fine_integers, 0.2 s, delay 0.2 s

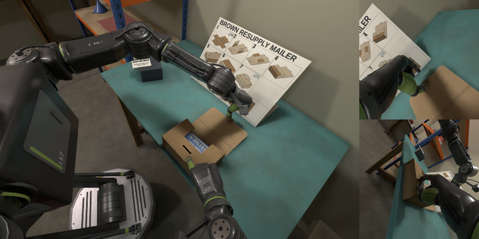R 458 -140 49, 31 37 -88, -17 93 34, 0, tips 33 78 94, 29 110 121, 6 40 64, -10 38 59, -22 38 54. L 667 41 77, 4 1 -100, -99 -13 -4, 24, tips 15 -20 124, 15 -74 125, 6 -43 74, -10 -40 66, -21 -39 59. Base. Camera 327 -287 591, 18 57 -80, 96 -27 3
45816,-14010,4936,-1575,27473,5221,0,3251,7812,9397,2880,10987,12105,559,4023,6384,-968,3789,5874,-2225,3766,5416,66710,4130,7678,-23392,20481,-404,2382,1542,-1970,12380,1522,-7387,12532,637,-4317,7362,-958,-4012,6595,-2133,-3891,5941,0,0,0

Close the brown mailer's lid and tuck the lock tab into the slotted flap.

45849,-14355,3611,-1722,27524,4520,0,3226,7814,9478,2957,8461,12570,546,3952,6445,-972,3808,5881,-2205,3783,5436,67498,3899,6104,-23992,22215,2085,2324,1555,-1977,12382,1601,-7320,12516,636,-4323,7379,-958,-4022,6522,-2089,-3903,5898,-3,-2,-3
